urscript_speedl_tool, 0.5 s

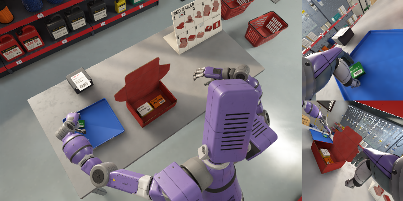R 336 1024 622, -33 94 11, -89 -34 29, 58, tips 15 11 125, 21 83 125, 4 83 125, -13 84 122. L -352 1215 424, -1 100 2, 13 2 -99, 61, tips 15 -9 125, 21 -85 126, 4 -85 125, -13 -86 121. Base. Camera 1235, 5 90 43, 100 -6 0

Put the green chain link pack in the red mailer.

speedl(in_tool([0.000, 0.000, 0.000, 0.00, 0.00, 0.00]), a=5) # right
rq_move(102) # right
set_thumb([0.000, 0.000, 0.000]) # right
set_index([0.000, 0.000, 0.000]) # right
set_middle([0.000, 0.000, 0.000]) # right
set_ring([0.000, 0.000, 0.000]) # right
speedl(in_tool([-0.001, 0.000, 0.001, 0.00, 0.00, 0.00]), a=5) # left
rq_move(125) # left
set_thumb([0.000, -0.016, 0.000]) # left
set_index([0.000, 0.014, 0.000]) # left
set_middle([0.000, 0.016, 0.000]) # left
set_ring([0.000, 0.018, 0.000]) # left
set_base([0.000, 0.000, 0.000])
